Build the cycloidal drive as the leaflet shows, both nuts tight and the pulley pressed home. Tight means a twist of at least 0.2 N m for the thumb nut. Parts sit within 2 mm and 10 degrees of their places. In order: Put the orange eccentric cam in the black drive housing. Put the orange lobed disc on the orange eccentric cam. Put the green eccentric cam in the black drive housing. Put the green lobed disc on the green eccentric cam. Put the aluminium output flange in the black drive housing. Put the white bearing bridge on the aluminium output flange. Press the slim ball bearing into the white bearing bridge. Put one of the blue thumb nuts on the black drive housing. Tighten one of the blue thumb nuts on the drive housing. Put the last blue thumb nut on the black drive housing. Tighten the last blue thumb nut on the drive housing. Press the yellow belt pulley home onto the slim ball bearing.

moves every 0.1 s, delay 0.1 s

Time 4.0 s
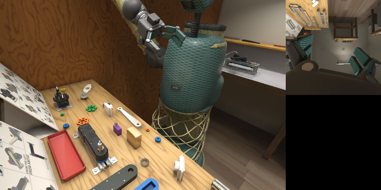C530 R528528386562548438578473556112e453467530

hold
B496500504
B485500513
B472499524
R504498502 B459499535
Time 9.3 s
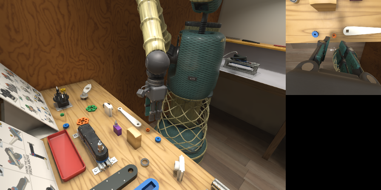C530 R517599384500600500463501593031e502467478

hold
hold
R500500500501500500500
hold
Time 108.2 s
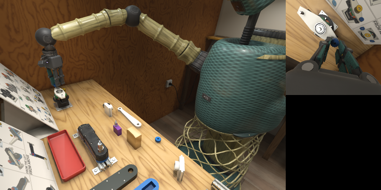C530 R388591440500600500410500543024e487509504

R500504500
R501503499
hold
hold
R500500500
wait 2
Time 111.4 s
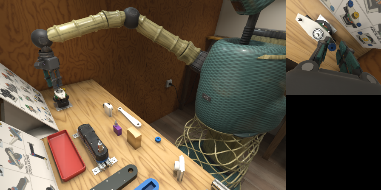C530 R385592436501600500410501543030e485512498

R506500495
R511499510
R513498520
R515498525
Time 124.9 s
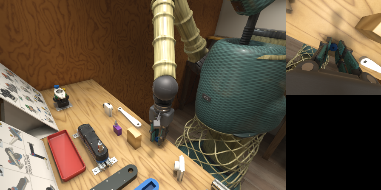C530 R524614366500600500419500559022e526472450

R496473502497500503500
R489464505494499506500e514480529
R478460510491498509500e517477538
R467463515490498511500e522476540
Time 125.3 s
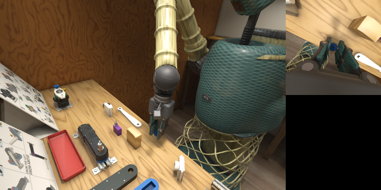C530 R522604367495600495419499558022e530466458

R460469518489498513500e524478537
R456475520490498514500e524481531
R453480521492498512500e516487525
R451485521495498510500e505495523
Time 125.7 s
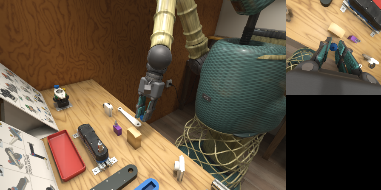C530 R505590374478595479418494556022e539457474

R449489521499499506500
R449492521501499503500
R448495521502499502500
R449497521502499503500
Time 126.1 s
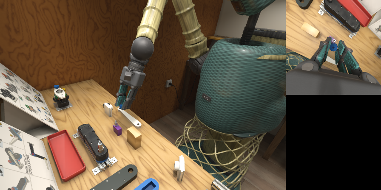C530 R484585383470592475417488554022e535458486

R449497521503499503500e476515520
R449499520503498502500e474518520
R448501520502498502500e476519517
R449502520502499502500e478519515
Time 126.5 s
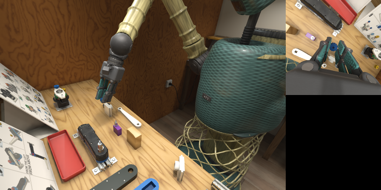C530 R461583392469592477416484552022e524465496

R450501520503499501500
R450501520504499499500
R452503519506499494500
R455503518508499491500
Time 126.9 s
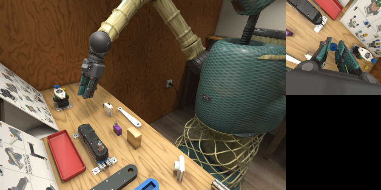C530 R439584401469593480415482549022e513475503

R459503517509499490500e471531497
R463503516508499489500
R465503515507498489500
R466503514507498490500
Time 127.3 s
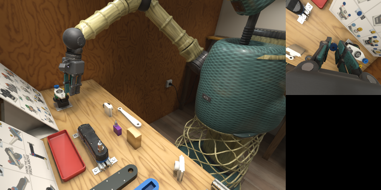C530 R421585409485598491412490546022e500488502

R469503513506499492500
R472504512504499494500
R482505509503500496500
R491505504
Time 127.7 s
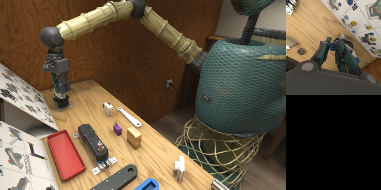C530 R407587415498600499410499543022e492499496

R497503500501500500500
R499501500
hold
hold
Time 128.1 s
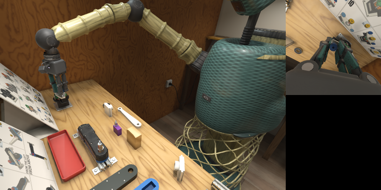C530 R405588416500600501410500543022e490501494

hold
hold
hold
R500500500
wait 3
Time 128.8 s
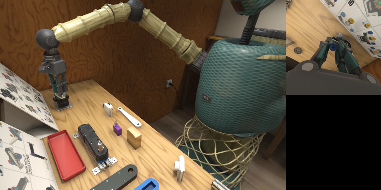C530 R404589416500600500410500543022e490501494

R500502500
R500505500
R500506500
R501504499
R501503499
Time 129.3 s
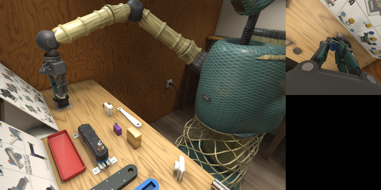C530 R404591416500600500410500543022e490502494

R500505500
R500505500
R500504500
R500503499
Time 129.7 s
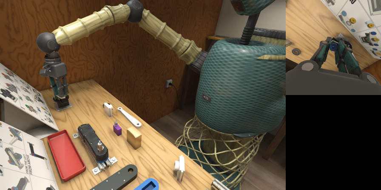C530 R404592416500600500410500543022e490502494

hold
hold
R500500500
hold
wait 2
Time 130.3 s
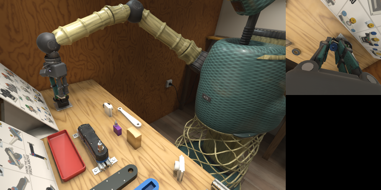C530 R404592416500600500410500543022e490502494

R500500499500500500510
R500500499500500500506
hold
hold
R500499500
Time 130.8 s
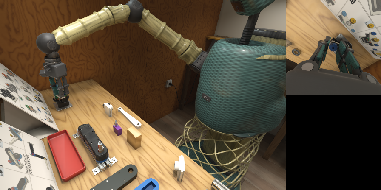C530 R404592416500600500410500543029e490502494

R498499501
R496500500
R493500491
R490500482
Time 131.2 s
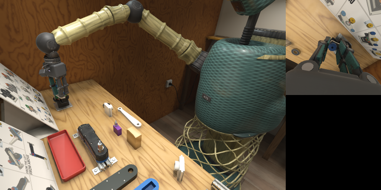C530 R404592416500600500410500543029e489503493

R495500483
R504500493
R511499508
R513499519
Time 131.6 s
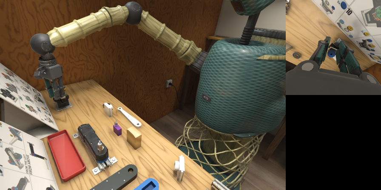C530 R402593411500600501410500543029e489504488

R515499523
R513499523
R506498516e502499518
R497498507e497505507
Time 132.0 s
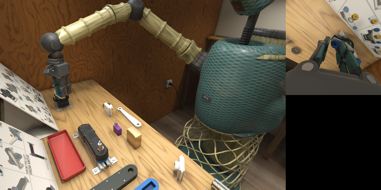C530 R407593420499600500410499543030e492500497

R490500493
R488501481
R486501475
R488501476
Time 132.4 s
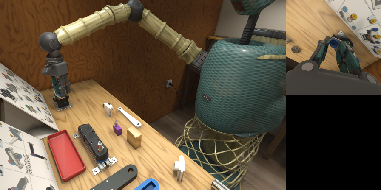C530 R404592418500600500410500543030e490502495

R495501483
R504501493
R510500507
R513498519
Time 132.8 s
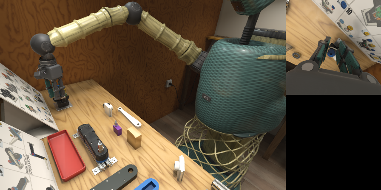C530 R402593411500600501410500543029e488504488

R515498524
R513498523
R506499516
R497498507
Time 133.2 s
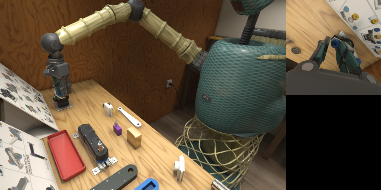C530 R407593420499600500410499543030e491500497

R491500493500500499500e494510493
R488501480
R486501475
R487501475
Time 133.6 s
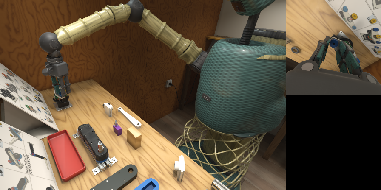C530 R404592418501600500410500543030e490503495

R496501483
R504500493
R510499507
R513498519
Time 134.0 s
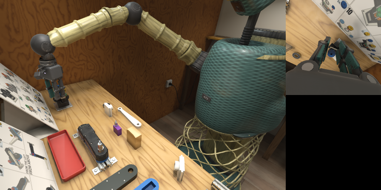C530 R402593411501600500410500543029e489504488

R515499525
R514498524
R505498516e502498517
R497498506
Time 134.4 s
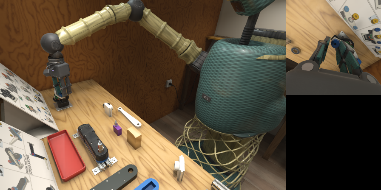C530 R407593420499600500410499543030e492500497

R491500492
R488501481
R486501475
R488501476
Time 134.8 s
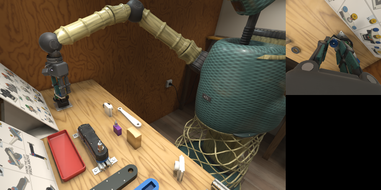C530 R404592418501600500410500543029e490502495

R495501483
R504501493
R510500507
R513499519
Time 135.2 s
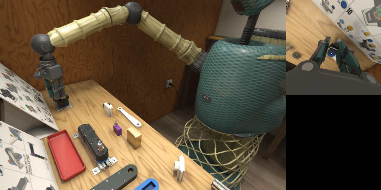C530 R402593411501600500410500543029e489504488

R515498524e507491528
R513498523
R506498516
R497498507
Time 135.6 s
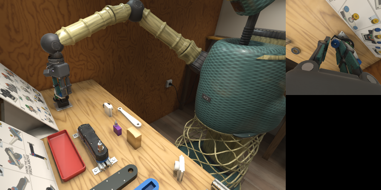C530 R407593420499600500410500543029e491501498

R490500492
R488502481
R487501475
R488501476
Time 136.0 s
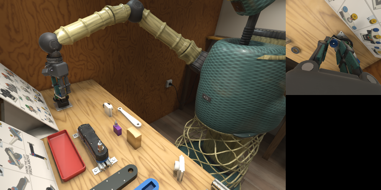C530 R404593418501600500410501543030e490503495

R495501482
R504500492
R510500507
R513499519e505491524
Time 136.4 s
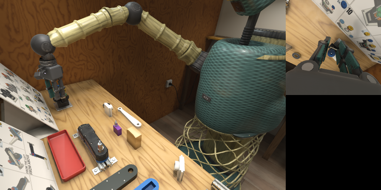C530 R402593411500600500410500543029e489504488

R515499525
R514499524
R507499518
R498498509
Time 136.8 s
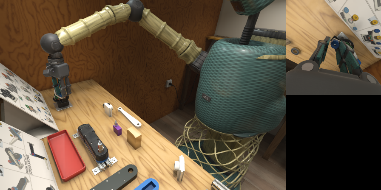C530 R406593419499600500410499543030e491500498

R491500493
R488501480
R486501474
R487501474
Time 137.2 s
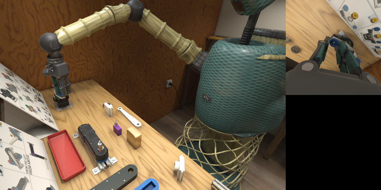C530 R405593418501600500410501543030e490502495

R494501481
R502501491
R509499505
R511498515e504493521
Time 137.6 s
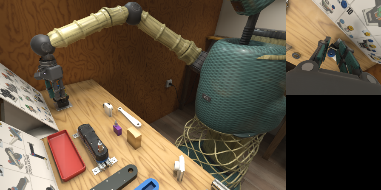C530 R402594411501600501410500543029e488504488

R508498515
R503498510
hold
hold
